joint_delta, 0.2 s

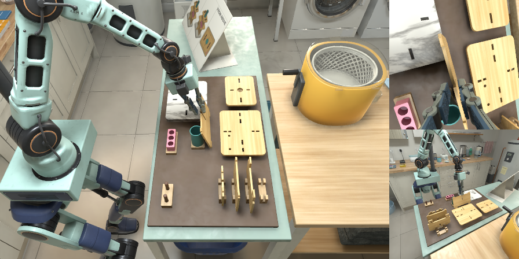R joints -49 23 -17 116 -7 26 127, 468 241 142, 31 1 -95, 95 4 31, 18. Torso joints 330. Base. Camera 515 -478 953, -6 61 -79, 100 3 -5

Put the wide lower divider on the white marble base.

R513529506498508472490500 B500500500
